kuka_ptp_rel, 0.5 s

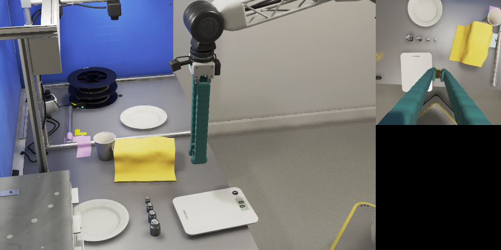R joints -46 26 78 -1 76 5, 666 617 147, 1 -1 -100, 66 -75 2, 16. Torso joints 155. Camera 22 1717 1005, 45 -73 -51, -84 -54 2

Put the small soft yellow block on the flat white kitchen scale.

PTP_REL {A1 -6.34, A2 0.74, A3 4.20, A4 0.01, A5 -4.93, A6 6.35}
GRIP(15.8)
